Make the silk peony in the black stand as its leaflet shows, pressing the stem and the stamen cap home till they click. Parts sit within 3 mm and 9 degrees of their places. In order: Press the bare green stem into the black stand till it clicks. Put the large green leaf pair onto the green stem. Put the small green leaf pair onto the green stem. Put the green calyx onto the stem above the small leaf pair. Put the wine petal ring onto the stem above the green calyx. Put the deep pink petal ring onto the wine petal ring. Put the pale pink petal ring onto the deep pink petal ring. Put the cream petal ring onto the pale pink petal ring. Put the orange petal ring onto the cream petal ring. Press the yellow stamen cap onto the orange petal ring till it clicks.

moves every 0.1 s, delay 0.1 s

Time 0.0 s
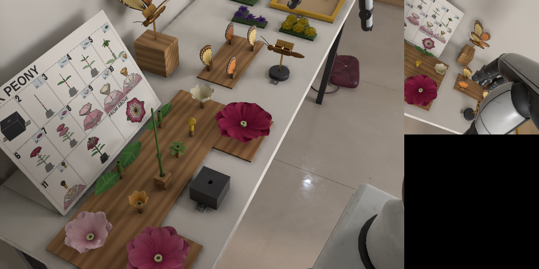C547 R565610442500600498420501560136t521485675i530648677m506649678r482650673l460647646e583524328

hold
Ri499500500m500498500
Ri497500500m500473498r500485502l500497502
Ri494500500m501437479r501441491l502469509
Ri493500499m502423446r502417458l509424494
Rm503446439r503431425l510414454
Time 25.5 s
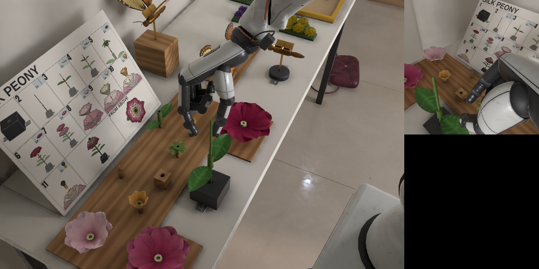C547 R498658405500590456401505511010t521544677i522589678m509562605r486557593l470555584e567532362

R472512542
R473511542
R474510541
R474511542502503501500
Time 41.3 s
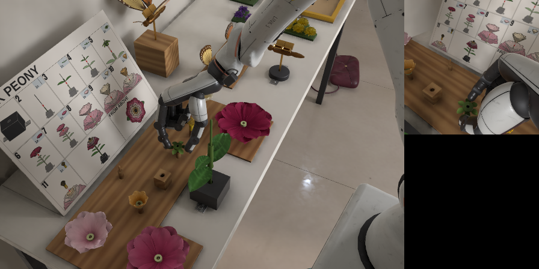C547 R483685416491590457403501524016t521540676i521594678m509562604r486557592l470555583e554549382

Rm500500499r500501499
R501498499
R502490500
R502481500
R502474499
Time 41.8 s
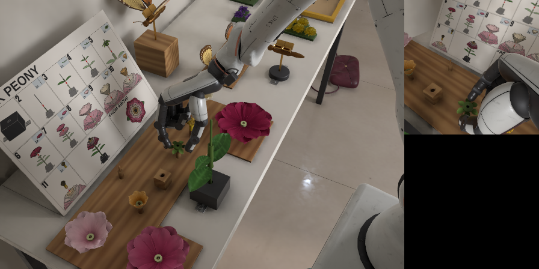C547 R483682416491590458403501524016t521540676i521594677m509562603r486557591l470555583e555546380

R500469499
R500462500
R501454500
R501450500
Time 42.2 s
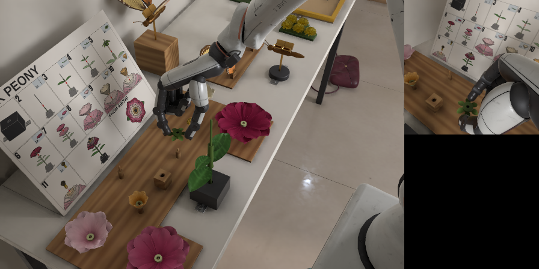C547 R484668416491590458403501524016t521540676i521594677m509562603r486557591l470555583e560539372

R501449500
R501448499
R502446497
R505446493
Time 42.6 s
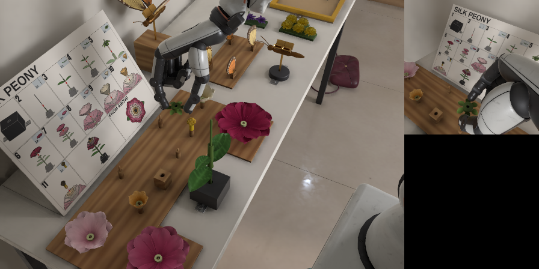C547 R484645416490590458403501524016t521541676i521594677m509562603r486557591l470555583e565532361

R509449489
R516458480
R523468470
R527483462
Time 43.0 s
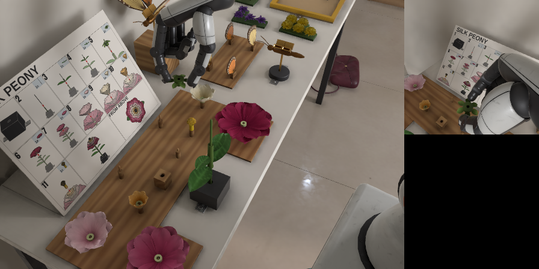C547 R488627411490590459403501524016t521541676i521594677m509562603r486558591l470555583e571528351

R528494460
R526503463
R522507469
R514512480
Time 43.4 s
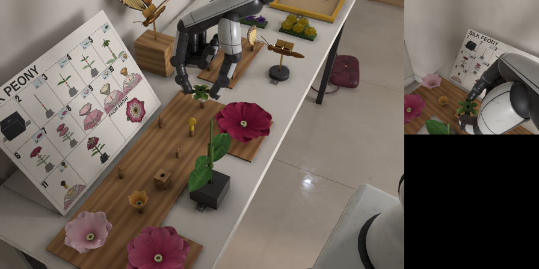C547 R500624393490591459403500524016t521541676i521594677m509562603r486558591l470555583e582524332

R507514490
R503510496
hold
hold
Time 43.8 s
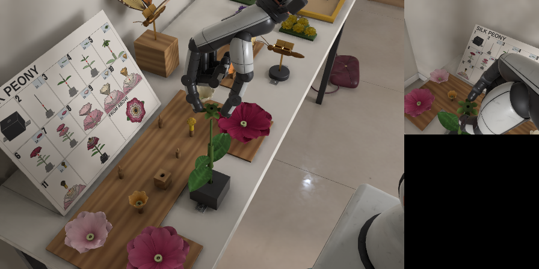C547 R503628389491590458403501524016t521541676i521594677m509562603r486558591l470555583e582524331

R500500500
hold
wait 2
R500499501
hold
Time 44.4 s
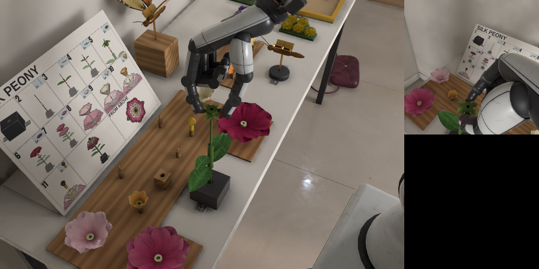C547 R503628389491590457403501523016t521541676i521594677m509562603r486558591l470555583e582524331

hold
hold
R501502498
R500504496
R500504497
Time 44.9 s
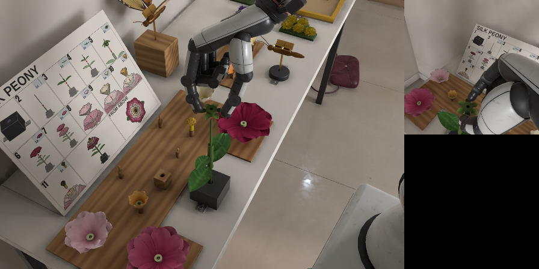C547 R503629389491590458403501523016t521541676i521594677m509562603r486558591l470555583e582524332

R500504498
R501506499
R501508499
hold
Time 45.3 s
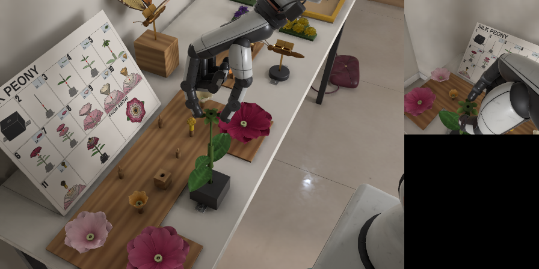C547 R502631388491590457403501523016t521541676i521594677m509562603r486558591l470555583e581524332

R501501500
hold
hold
R500506500
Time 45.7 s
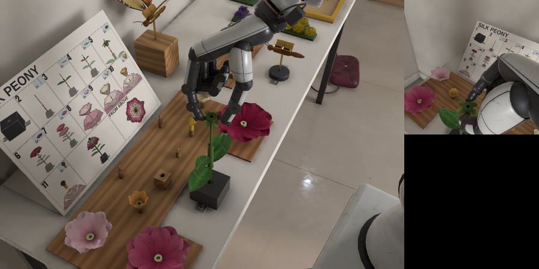C547 R503632388491590457403501524016t521541676i521594677m509562603r486558591l470555583e581524333

R500513500
R501518500
R501519500
R501520499
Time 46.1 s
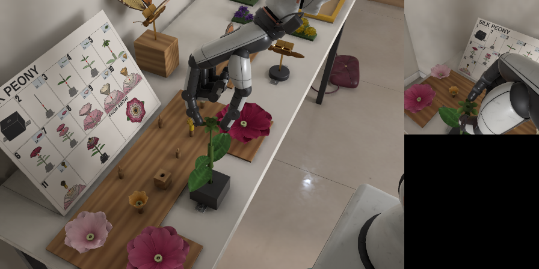C547 R503637388491590457403501523016t521541676i521594677m509562603r486558591l470555583e580524335

R501520499
R501518499
R501516500
R501510500
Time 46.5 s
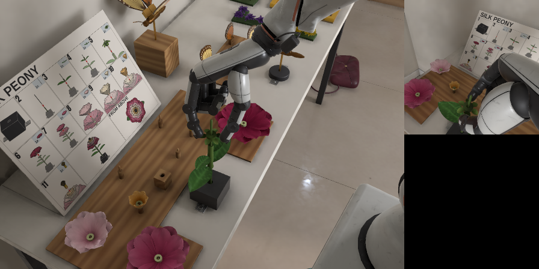C547 R503646388491590457403501523016t521541676i521594677m509562603r486558591l470555583e577525341

hold
hold
R500499499
hold
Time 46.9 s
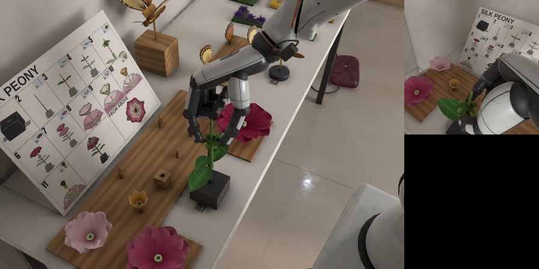C547 R503649388491590457403501523016t521541676i521594677m509562603r486558591l470555583e577525342

R501500500
hold
Rt500498500i500502500r500500501
Rt500493500i500505500m500500502r500500502l500500501
Rt500491500i500507500l500500502
